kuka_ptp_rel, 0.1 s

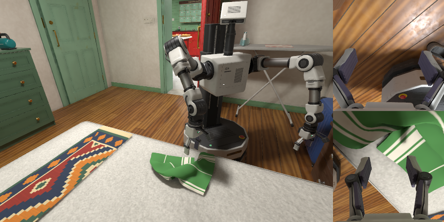R joints 137 41 98 -55 -41 -6, 516 -508 584, 2 -9 -100, 34 -94 9, 58. L joints 107 0 90 0 -17 0, 563 248 407, 0 0 -100, 0 -100 0, 96. Torso joints 325. Camera 1101 -828 1122, -85 29 -45, 33 94 -3

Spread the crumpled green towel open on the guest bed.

L: PTP_REL {A1 0.02, A2 0.09, A3 0.00, A4 -0.07, A5 -0.02, A6 -0.02}
